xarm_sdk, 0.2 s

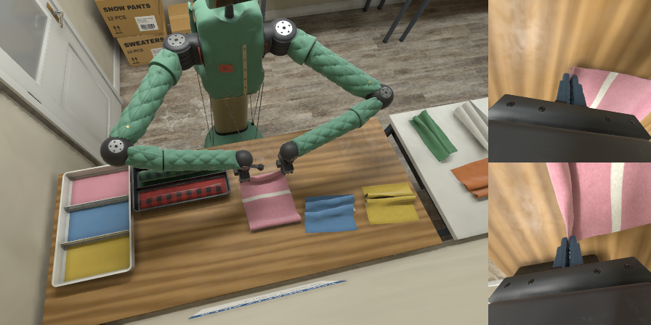R 602 -53 59, 0 0 -100, 100 0 0, 4. L 603 162 57, 0 0 -100, 100 0 0, 4. Base. Camera 1080 -156 1272, -42 9 -90, 21 98 1
right.set_servo_cartesian([601.7, -52.7, 59.4, 179.9, 0.3, 90.1])
right.set_gripper_position(31)
left.set_servo_cartesian([603.2, 162.0, 57.3, 179.8, -0.2, 90.2])
left.set_gripper_position(29)
base.move(0.0, 0.0, 0.0)

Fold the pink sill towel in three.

right.set_servo_cartesian([605.0, -52.4, 61.1, 179.9, 0.3, 90.2])
right.set_gripper_position(34)
left.set_servo_cartesian([605.0, 162.2, 59.8, 179.8, -0.2, 90.3])
left.set_gripper_position(33)
base.move(0.2, -0.1, 0.0)
